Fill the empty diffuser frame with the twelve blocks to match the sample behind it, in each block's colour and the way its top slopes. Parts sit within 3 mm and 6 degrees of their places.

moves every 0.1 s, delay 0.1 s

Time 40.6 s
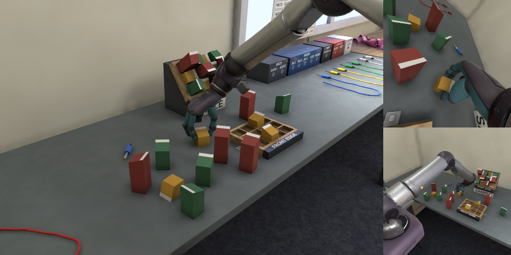C528 R509617459500600500405500467035t515521624i524571625m507571625r490540566l479540559e574512414

R501496500500502500500r500500497
R502491500500505500500t501516496i499490498m500491497r500500497l501501498e504491500
R503483500500509502500m500491498l501501498
R505477499499514504500r500500497l501501498
R507473499499517507500r500500497l500500498
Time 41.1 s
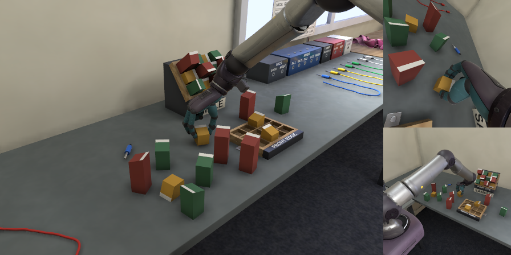C528 R510614459499600500404499474033t515522624i523570625m506570625r490540561l479540555e577507414

R511471499499520509500
R516471498499520511500r500501497l500500498
R521473498499521512500
R526477497500521512500e551472507
R530482498501522511500r500501499l500501499e558478509
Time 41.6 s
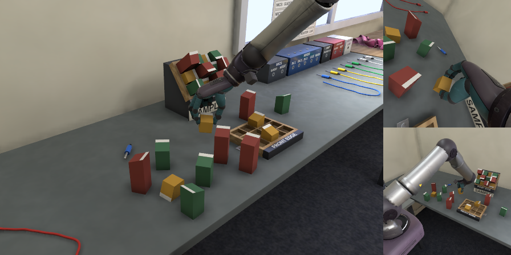C528 R515603459485599500401485502033t515522624i523570625m506570625r490541557l479541552e591492415

R532487497502521507500e558484509
R530492497502520503500e552490507
R527495497503518500500t500517496r499501499e545494505
R525498496503516497500e523490497
R525500495503516495500e491479484
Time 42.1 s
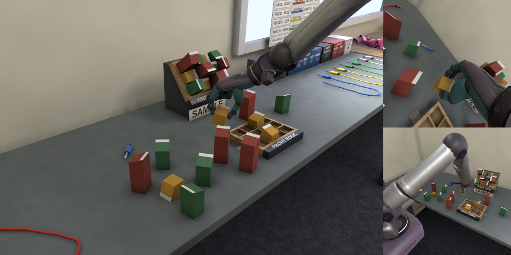C528 R526599459478597509407477529033t515522624i523570625m506570625r490542556l478542551e612487417

R525500496503516494500e464471472
R526500497503518492500
R529499499503521491500
R531500499503523492500
R532503499503524493500
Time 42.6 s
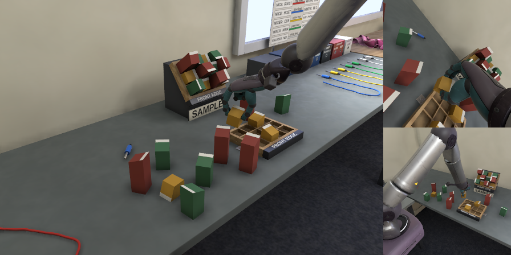C528 R538599458492598516416484551033t514522624i523570625m506570625r490542556l478542551e595476403

R527508500502522496500
R520513500501519498500
R512517500501513500500
R506518500
R502514500
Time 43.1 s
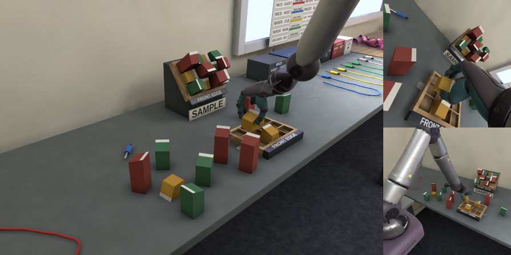C528 R547605458500598519432486572033t514522624i523570625m506570625r490542556l478542551e580477396

R501509500
R501504500
hold
R501500499500501500500
hold
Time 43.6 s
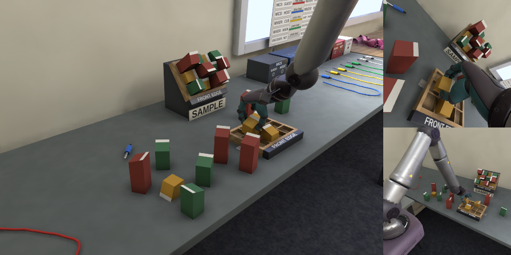C528 R547607458501598520432486572033t514522624i523570625m506570625r490542556l478542551e578479397

Rt502517496r500501500
hold
R500501500
R500504500500500501500
R500507499
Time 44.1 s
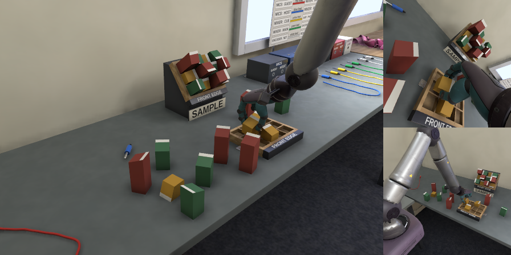C528 R547608458501598519433486573033t515522624i523570625m506570625r490543556l478542551e578480397

R500508499
R500507498
R498505496
R499503495498499502500
R502501496495499504500
